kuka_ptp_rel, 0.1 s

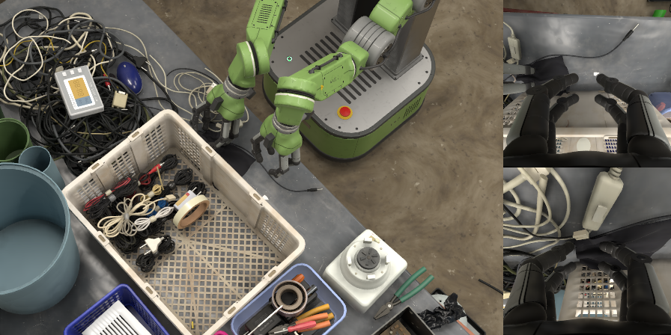R joints -35 12 41 46 5 -85 -29, 635 86 27, 56 0 -83, 0 100 0, 37, tips 18 -26 146, 18 26 147, -18 26 146, -18 -26 147. L joints 9 8 51 64 58 -143 -41, 591 268 117, 21 0 -98, 0 100 0, 26, tips 18 21 147, 18 -21 146, -18 -21 146, -18 21 146. Torso joints 517. Camera 1145 805 1795, -28 -30 -91, -75 66 1

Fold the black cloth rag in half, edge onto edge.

R: PTP_REL {A1 0.02, A2 0.10, A3 -0.28, A4 -0.15, A5 -0.18, A6 0.39, A7 -0.05}
L: GRIP(26.1)
